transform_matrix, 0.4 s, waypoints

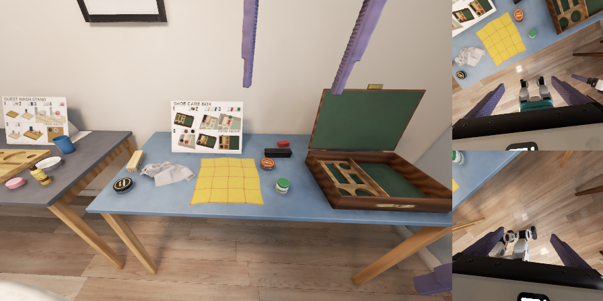R 317 -324 189, 0 17 -99, -36 -92 -16, 128. L 439 25 484, 0 0 -100, 0 -100 0, 128. Base. Head 20 35. Camera 153 30 535, 77 28 -57, 34 -94 0
right matrix: 0.934 -0.357 0.004 0.317 -0.353 -0.921 0.167 -0.324 -0.056 -0.157 -0.986 0.189; gripper: 0.128
left matrix: 1.000 0.001 0.000 0.439 0.001 -1.000 -0.001 0.025 0.000 0.001 -1.000 0.484; gripper: 0.128
base: 0.000 0.000 0.000
head: 0.351 0.612

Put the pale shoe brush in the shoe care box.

right matrix: 0.938 -0.348 -0.002 0.307 -0.347 -0.936 0.063 -0.316 -0.024 -0.058 -0.998 0.185
left matrix: 1.000 0.001 0.000 0.439 0.001 -1.000 -0.001 0.024 0.000 0.001 -1.000 0.485
head: 0.349 0.612
